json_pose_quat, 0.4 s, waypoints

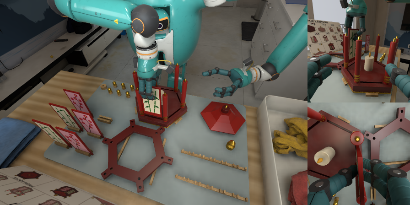R 442 102 955, 7 1 -100, 100 -1 7, 0, tips 0 -8 145, 12 8 146, -12 8 146. L 301 296 935, 50 -86 0, -86 -50 0, 89, tips 0 54 145, 12 -53 146, -12 -53 147. Base. Camera 796 265 1340, -62 -27 -74, -33 94 -7
{"right": {"position": [0.442, 0.102, 0.955], "rotation": [0.022, 0.711, 0.702, 0.028], "gripper": 0.000, "thumb": [0.000, -0.008, 0.145], "index": [0.012, 0.008, 0.146], "middle": [-0.012, 0.008, 0.146]}, "left": {"position": [0.301, 0.296, 0.935], "rotation": [0.353, 0.613, -0.352, 0.613], "gripper": 0.089, "thumb": [0.000, 0.054, 0.145], "index": [0.012, -0.053, 0.146], "middle": [-0.012, -0.053, 0.147]}, "base": [0.000, 0.000, 0.000]}

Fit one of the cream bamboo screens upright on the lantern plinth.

{"right": {"position": [0.441, 0.102, 0.949], "thumb": [0.000, 0.017, 0.130], "index": [0.012, -0.013, 0.135], "middle": [-0.012, -0.012, 0.135]}, "left": {"position": [0.302, 0.296, 0.935], "gripper": 0.090}}
